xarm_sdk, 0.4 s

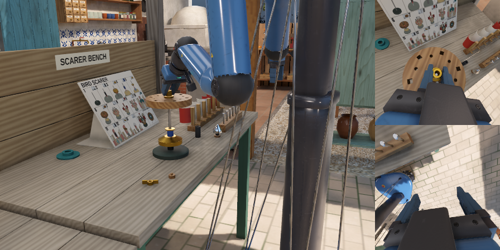R 243 -703 206, 0 0 -100, 0 -100 0, 94. L 392 14 246, 62 -34 -71, -48 -88 1, 23. Base. Camera -360 993 464, 54 -79 -27, -83 -56 -2
right.set_servo_cartesian([242.6, -703.4, 206.0, -180.0, 0.0, 0.0])
right.set_gripper_position(850)
left.set_servo_cartesian([392.4, 13.8, 246.3, 179.5, -44.8, -28.4])
left.set_gripper_position(212)
base.move(0.0, 0.0, 0.0)

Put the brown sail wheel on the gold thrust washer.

right.set_servo_cartesian([242.4, -703.4, 206.1, -180.0, 0.0, 0.0])
left.set_servo_cartesian([392.1, 14.3, 236.9, 179.5, -44.9, -28.4])
left.set_gripper_position(92)
base.move(0.2, 0.2, 0.0)
